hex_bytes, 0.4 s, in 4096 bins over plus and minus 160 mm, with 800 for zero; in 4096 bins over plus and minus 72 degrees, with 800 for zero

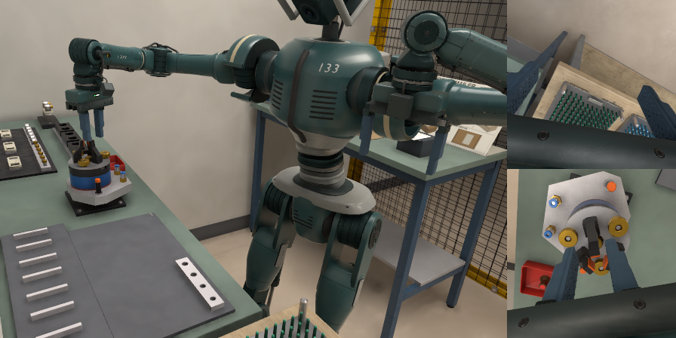R -396 346 1021, 0 100 0, -45 0 -89, 31. L 264 234 668, 0 100 0, 77 0 -64, 110. Base. Camera 536, 2 38 93, 100 -6 0

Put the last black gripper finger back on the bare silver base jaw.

7F17E57888008008005A4800800800800800800000800800800
